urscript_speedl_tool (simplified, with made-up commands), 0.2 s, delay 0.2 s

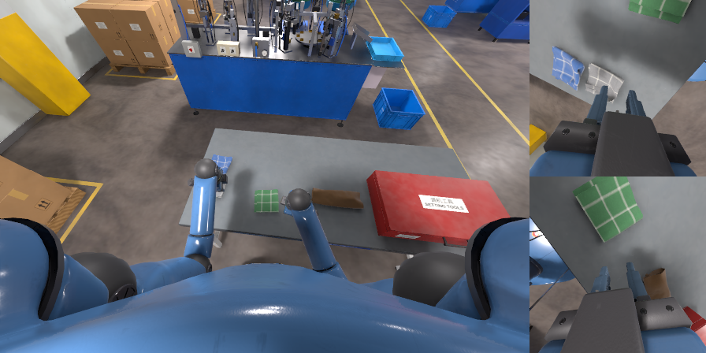R 111 750 313, -1 95 30, 32 -29 90, 33. L -204 719 400, -1 97 25, 7 26 -96, 35. Base. Head 0 58. Camera 1682, 0 85 53, 100 0 0

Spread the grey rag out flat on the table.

right: speedl(in_tool([0.000, 0.000, 0.000, 0.00, 0.00, 0.00]), a=5)
right: rq_move(167)
left: speedl(in_tool([-0.007, -0.030, 0.030, -0.08, -0.04, -0.60]), a=5)
left: rq_move(148)
set_base([0.000, 0.000, 0.00])
set_head([0.00, 0.00])
